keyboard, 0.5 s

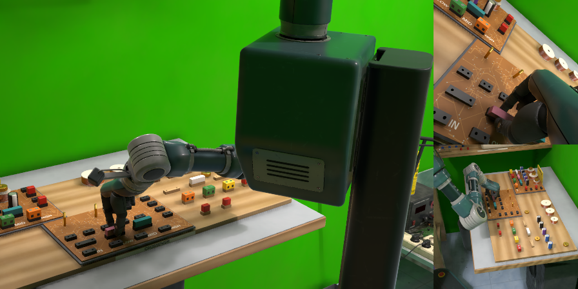R -186 664 1212, -2 100 0, -59 -1 81, 1, tips 15 35 124, 16 56 125, 6 45 63, -10 42 56, -22 42 51. Base. Camera 705, 2 36 93, 100 -4 0

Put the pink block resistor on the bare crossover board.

> a1 r23 w2 z6 thumb -1 -13 3 index -1 14 3
